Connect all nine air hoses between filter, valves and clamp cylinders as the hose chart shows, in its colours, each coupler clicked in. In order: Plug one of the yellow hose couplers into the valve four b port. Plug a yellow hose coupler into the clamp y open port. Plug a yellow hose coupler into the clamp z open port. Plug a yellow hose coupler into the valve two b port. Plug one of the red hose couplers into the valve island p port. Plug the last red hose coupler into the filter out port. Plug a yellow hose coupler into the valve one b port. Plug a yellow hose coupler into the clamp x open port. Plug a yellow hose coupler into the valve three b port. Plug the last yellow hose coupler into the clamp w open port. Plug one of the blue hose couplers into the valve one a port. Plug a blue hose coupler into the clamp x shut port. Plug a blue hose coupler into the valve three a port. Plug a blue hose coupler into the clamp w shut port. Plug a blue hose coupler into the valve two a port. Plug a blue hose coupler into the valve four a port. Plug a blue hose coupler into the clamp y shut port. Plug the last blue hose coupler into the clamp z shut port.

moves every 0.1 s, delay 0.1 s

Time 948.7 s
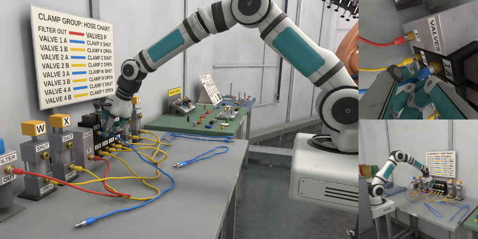C512 R434564489457589515505486599016t500488647i480506593m516522646r491505646l512504625e546464447

hold
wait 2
R497498501
R499498501
R500498500
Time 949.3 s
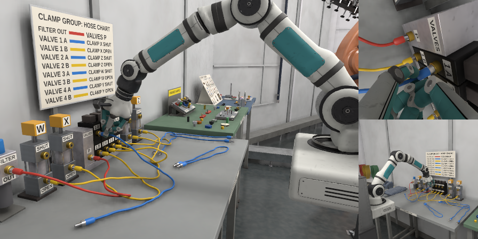C512 R434564489457589515505485599016t500488647i480506593m516522646r492505646l512504625e547464446

R501498500
R503498499
R504498499
R505498499t500510494r506499499
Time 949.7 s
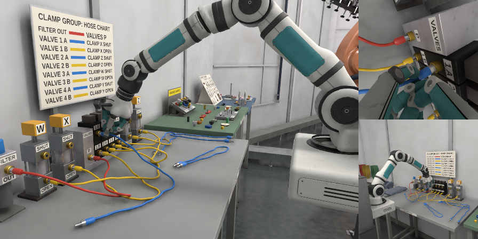C512 R434564489456588515505485599015t500489647i480506593m516522646r493506646l512504625e548463446

R505498499t500511493r509499498
R504498499t500512493r510498497
Rt500510493r505497498
Rt500507495r503497498
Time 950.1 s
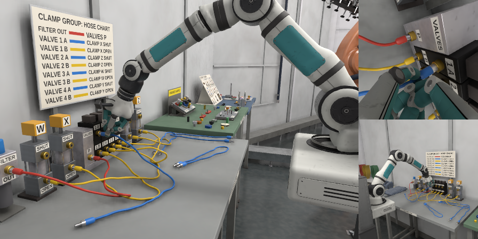C512 R435564488456588515505485599014t500491646i480506593m516522646r494509648l512504625e548462446

Rt500505497
Rt500493501r494506501
hold
Rt500495500r496504500
Rt500499498r499501498
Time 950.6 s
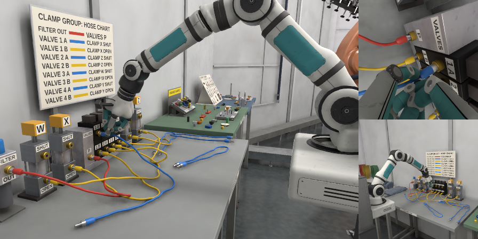C512 R435564488456588515505485599021t500487646i480506593m516522646r490514648l512504625e548462446

Rt500500499
hold
hold
Rt500498501
Rt500497502
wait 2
R502498500
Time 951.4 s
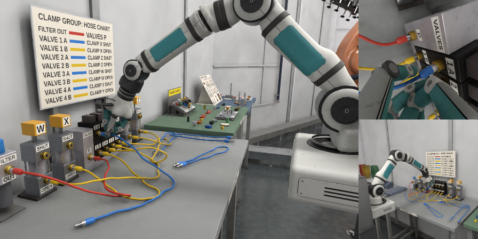C512 R435564488456588515505485599024t500484647i480506593m516522646r490513646l512504625e548462446

R502496500
R503493500
R503490500
R505488499
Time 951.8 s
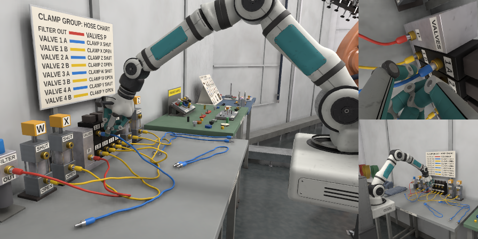C512 R436561488456588516505485599024t500483647i480506593m516522646r490513646l512504625e550461445

R506487497
R509485494
R510485490500499500500
R510488484500497500500
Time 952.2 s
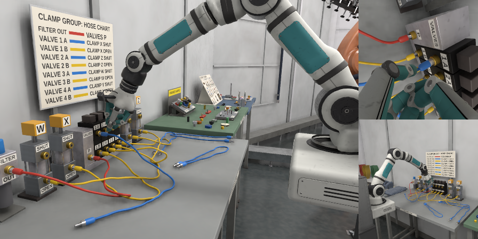C512 R439555485455588515504485599024t500483647i480506593m516522646r490514646l512504625e554457443

R508493478499495499500
R505500472499493499500
R502505467499490499500
R501507465499489499500
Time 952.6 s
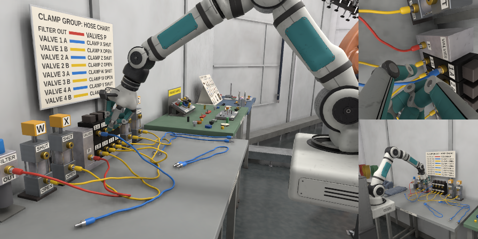C512 R441555473455589510493486599024t500483647i480506593m516522646r490514646l512504625e556455439

R501508464498489499500
R502508464498488499500
R502507464499488499500
R503507464499489500500
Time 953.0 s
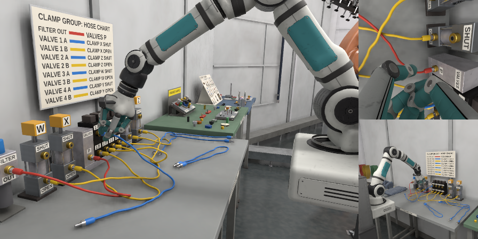C512 R441559456456590500476488596024t500483647i480506593m516522646r490514646l512504625e556454435

R504507464498489500500
R505506464498488500500
R506504464499488500500
R506502463499488500500
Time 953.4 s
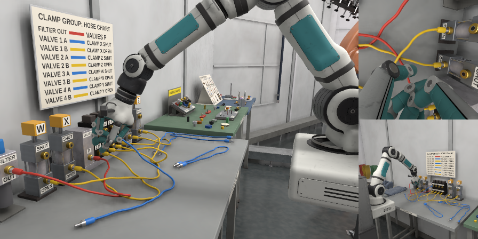C512 R442562440457590491459489591024t500483647i480506593m516522646r490514646l512504625e556454432

R507501463498488500500
R509501464499488500500
R510501464499488500500
R511503464499489500500
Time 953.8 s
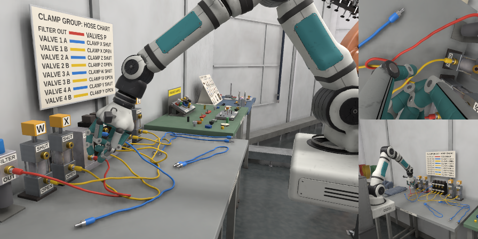C512 R445563423459590483444490582024t500483647i480506593m516522646r490514646l512504625e557453428

R511505466499489501500
R510510469498489501500
R509514474498491500500
R506518482499494500500
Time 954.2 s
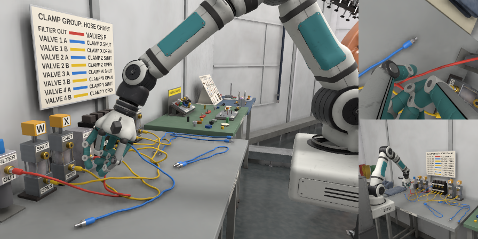C512 R449568408462589475432491572024t500483647i480506593m516522646r490514646l512504625e556453424

R503522489
R501523495500499501500
R500522498
R500521499
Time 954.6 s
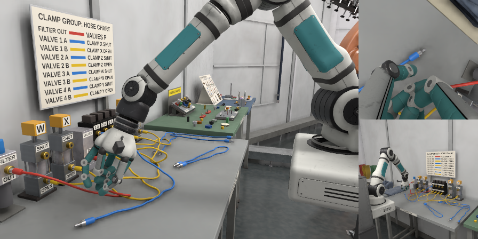C512 R449578405462589474430491571024t500483647i480506593m516522646r490514646l512504625e551457423

R500520499
R499517499
R499514499
R501510500
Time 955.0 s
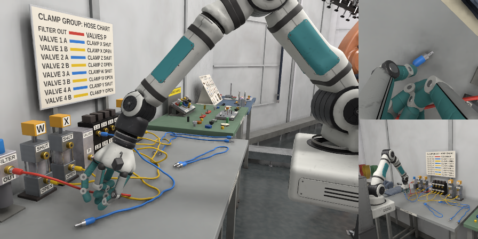C512 R448586404462589474430491571024t500483647i480506593m516522646r490514646l512504625e547460423

R501505500
hold
hold
hold
R501501500500499500500
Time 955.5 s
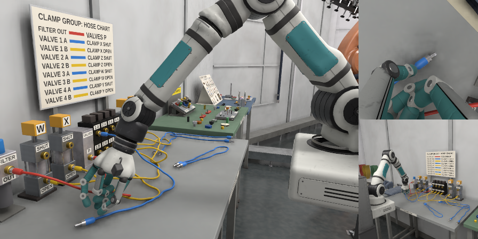C512 R448588404462589474430491571024t500483647i480506593m516522646r490514646l512504625e546461423

R501503499
R501504497500499499500
R500505496
R500505498500499500500
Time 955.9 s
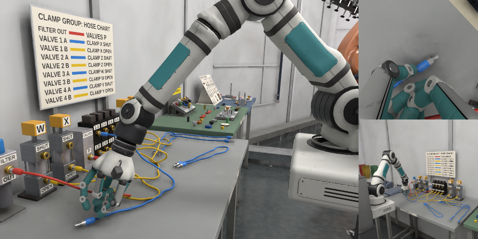C512 R448590403463589474429491570024t500483647i480506593m516522646r490514646l512504625e544463422

R501504499
R501503500
R501503500
R501502500
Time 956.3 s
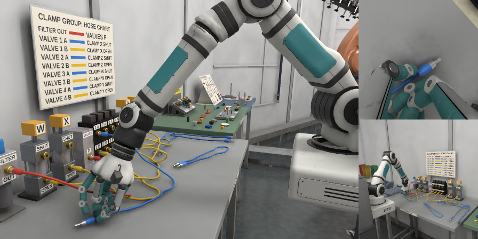C512 R448592403463589473428491569024t500483647i480506593m516522646r490514646l512504625e543464422

R501501500
hold
Rr500499501
Rr499499502
Rt500501499
Rt500501500r498500502
Rr496501502
R501501500r495503502
Rt500499500r494504501
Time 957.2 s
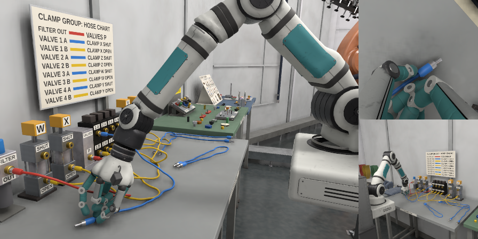C512 R448593403463589473428491569022t500484647i480506593m516522646r492512647l512504625e542464422

Rr493505501
Rr492506501
Rr492506502
Rt500508500r497502502
Rr505493500
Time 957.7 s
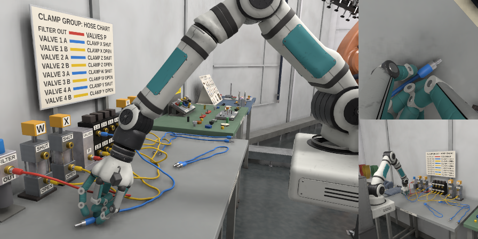C512 R448593402463589473428491569024t500484647i480506593m516522646r489514645l512504625e542464422

hold
hold
Rt500501500r502496499
Rt500502500r502496499
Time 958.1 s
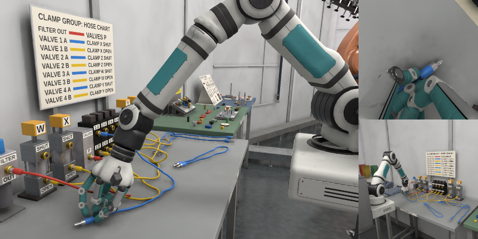C512 R448593403463589473428491569015t500491647i480506593m516522646r493509646l512504625e542464422

Rt500503499r503495499
Rt500506497
Rt500511493
Rt500510493
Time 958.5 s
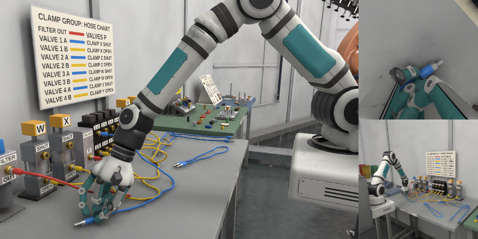C512 R448593402463589473428491569014t500491648i480506593m516522646r494507647l512504625e542464422

Rt500508494r503496498
Rr503495498
Rt500509494
Rt500510493r504495499
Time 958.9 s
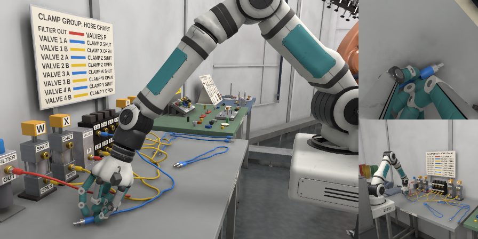C512 R448593403463589473428491569014t500490647i480506593m516522646r494506646l512504625e542464422

R502498500t500512492r504494498
R502497500t500514491
R501496500t500510493
R501494501t500507496r504495498
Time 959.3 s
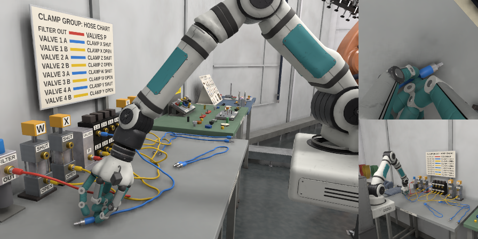C512 R448593402463589473428491569014t500489648i480506593m516522646r494504647l512504625e543464422

R501493501
R501494501t500508495
R501495500t500508495
R501496500
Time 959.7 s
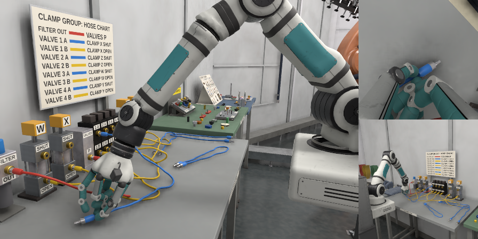C512 R448590403463589473428491569014t500487649i480506593m516522646r494503647l512504625e544463422

R501497500
hold
hold
hold
R502498501
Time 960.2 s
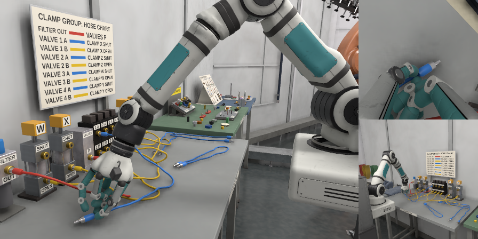C512 R448590402463589473428491569015t500487649i480506593m516522646r494503647l512504625e544463422

R502496501
R502494502499500501500
R503489503499501503500
R504485504499501504500
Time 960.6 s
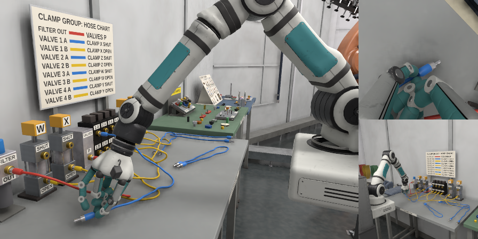C512 R448588403462589473428491569015t500487649i480506593m516522646r494503647l512504625e546461422

R506481505499501504500
R505479505498501505500
R505478506498501505500
R504479506499501504500t500509495
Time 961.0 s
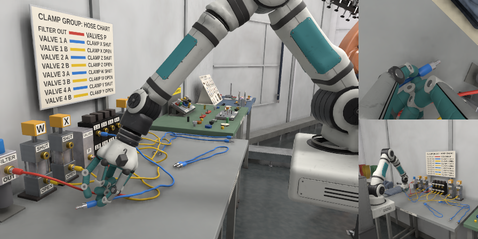C512 R449580405456585472430487571015t500487649i480506593m516522646r494503647l512504625e552456424

R503478506499502503500
R503478507500503503500
R503478507500503503500
R503479508500503502500
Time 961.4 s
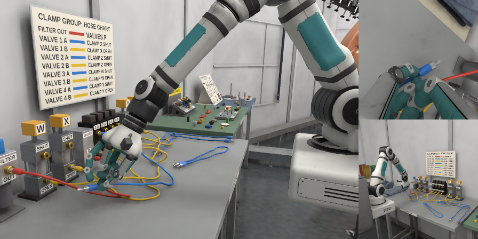C512 R450571407451582473434484573015t500487649i480506593m516522646r494503647l512504625e559451424

R502481510500503502500
R500483511501504501500
R498487514501506499500
R496490516501507498500
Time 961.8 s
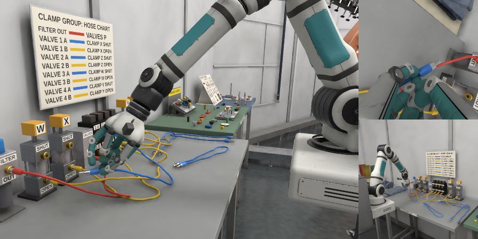C512 R450563412448582476438483577014t500487649i480506593m516522646r495503647l512504625e564449425

R495494519501508497500
R494496520501509497500
R494497521501509497500
R495497521501509496500
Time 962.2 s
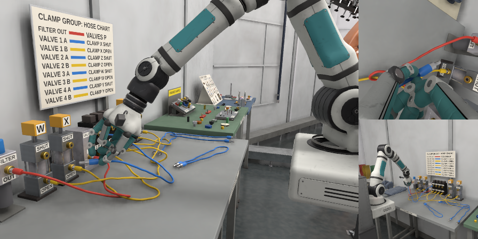C512 R447561420449584484447484584014t500487649i480506593m516522646r495503647l512504625e563450427

R494496521501509496500t500508496
R494497520501509496500
R494498521501509496500t500507496
R494497521501509496500t500506497
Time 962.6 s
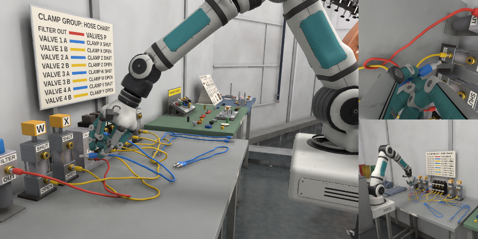C512 R444560430453588491458486590014t500487649i480506593m516522646r494503648l512504625e560451428

R494497519501509496500
R494499516501509495500
R494500514500508495500
R494501513500508495500
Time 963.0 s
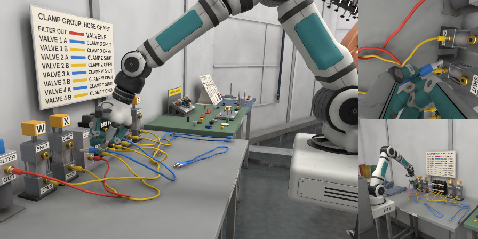C512 R441560438458591498470488595015t500487649i480506593m516522646r494504648l512504625e555454430

R495502512500508495500
R495502511500508494500
R495502511500508494500
R494502511499508495500
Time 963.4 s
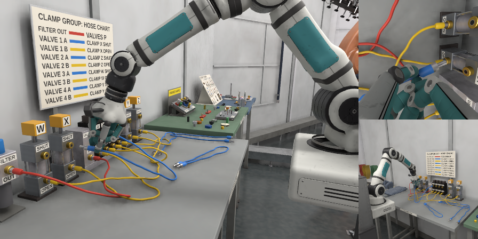C512 R439561442465594502479490597015t500487649i480506593m516522646r494504648l512504625e551457430

R494502511499508495500
R494502511500508494500
R494503510500507495500
R493502510499506496500
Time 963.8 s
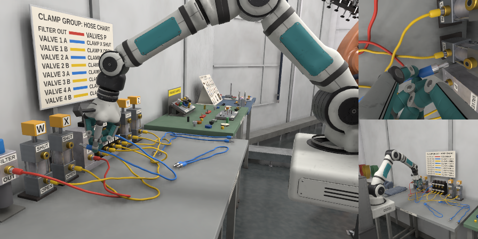C512 R436563447474597505491493599015t500487649i480506593m516522646r494504648l512504625e545462432

R493501508499505497500
R493501507500503498500
R494500505
R494500503
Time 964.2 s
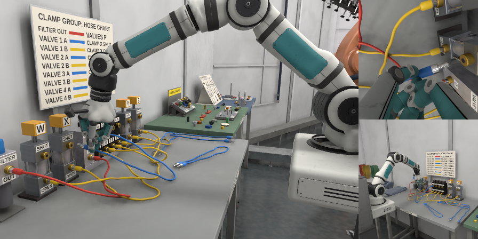C512 R432564451480598506498494600015t500488649i480506593m516522646r494504648l512504625e539468434

R496499502
R498499501
hold
hold
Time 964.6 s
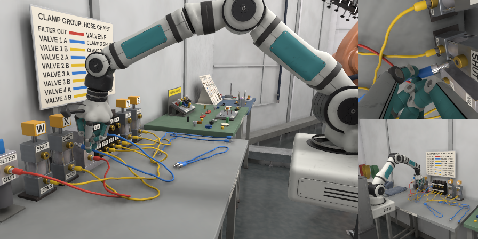C512 R430565452480598506498493600015t500488649i480506593m516522646r494504648l512504625e538469434

hold
R500499501500502500500
R499500502499505499500
R499502502499507499500
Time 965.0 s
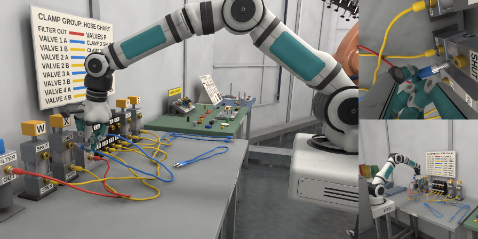C512 R429565452481598506501494600015t500488649i480506593m516522646r494504648l512504625e537470434

R499501503500507499500
R499501502500507498500
R498502502500508498500
R498502502499508499500
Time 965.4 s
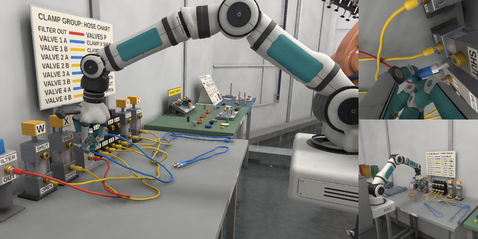C512 R428566453484598508513494599015t500488649i480506593m516522646r494504648l512504625e535473434

R498501502499507499500
R498500502500505499500
R498498502
hold
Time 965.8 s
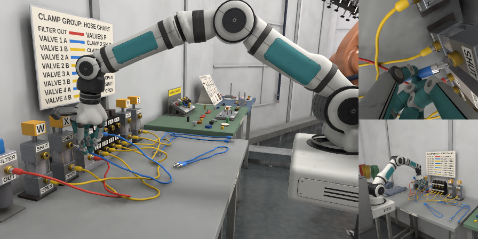C512 R427567453486599508520494598015t500488649i480506593m516522646r494504648l512504625e533476434

R501499501
hold
hold
hold
R501498500499500498500
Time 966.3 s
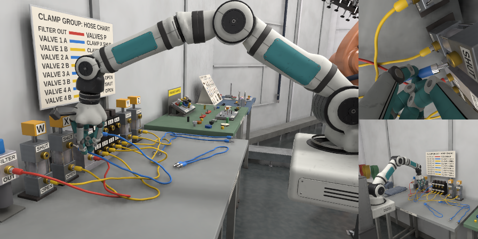C512 R427567453486599509520494598015t500488649i480506593m516522646r494504648l512504625e533476434

R501497500498500496500
R500496499498501495500
R500496499498501494500
R501497499498500494500
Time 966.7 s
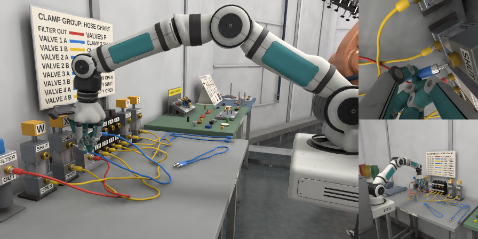C512 R427566453491599507520495598015t500488649i480506593m516522646r494504648l512504625e530479435

R501497499498499496500
R501497500499500498500
Rt500507496
Rt500510494
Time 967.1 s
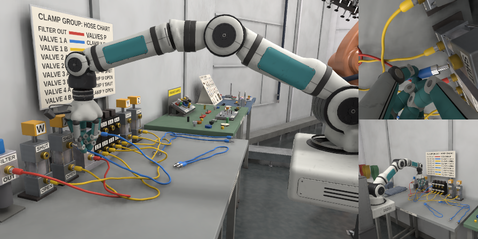C512 R426565452498600504520496598015t500488649i480506593m516522646r494504648l512504625e527485435

R502499500t500508495
Rt500507496
Rt500505497
hold
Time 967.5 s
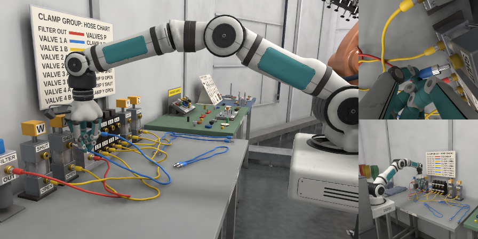C512 R426566452498600504520496598013t500490647i480506593m516522646r495506648l512504625e528484435

Rt500508495
Rt500506497
Rt500505498
Rt500508495
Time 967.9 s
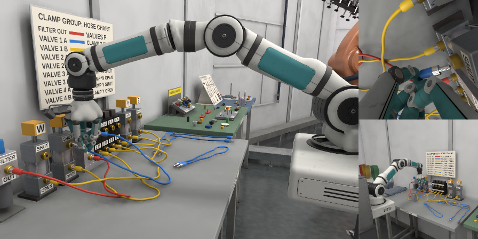C512 R426566452498600504520496598013t500490647i480506593m516522646r496506648l512504625e528484435

Rt500510493
Rt500506496
Rt500509493
Rt500510492
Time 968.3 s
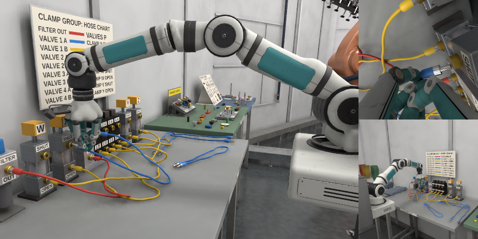C512 R426566452498600504520496598011t500493645i480506593m516522646r496507648l512504625e528484435

Rt500511492
Rt500505497
Rt500503498
hold
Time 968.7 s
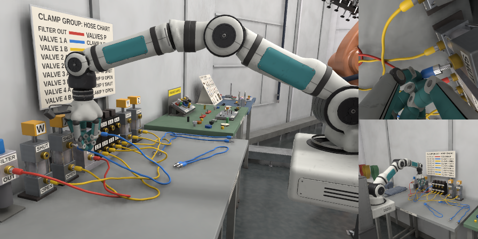C512 R426566452498600504520496598010t500495643i480506593m516522646r497508649l512504625e528484435

Rt500503498
Rt500503498
hold
R501500501
R500500501
R500500500
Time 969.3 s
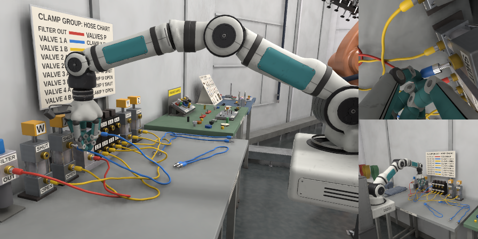C512 R426566452498600504520496598011t500494644i480506593m516522646r497507649l512504625e527485435

R500501500
hold
R500499501
R499498502t500503499
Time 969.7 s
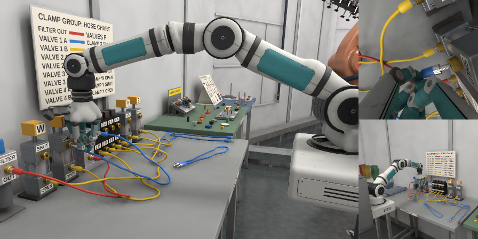C512 R426566452498600504520496598011t500494644i480506593m516522646r497507649l512504625e527486435

hold
R500498501t500505496
R499498501
Rt500504496
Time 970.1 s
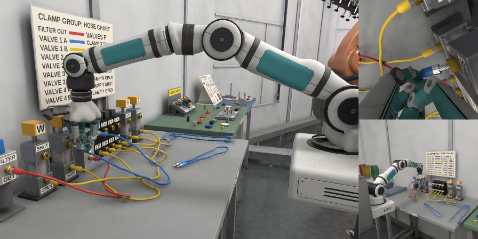C512 R425566453498600504520496598010t500494644i480506593m516522646r496506648l512504625e526487436

Rt500505495
Rt500506494
Rt500509493
Rt500511491
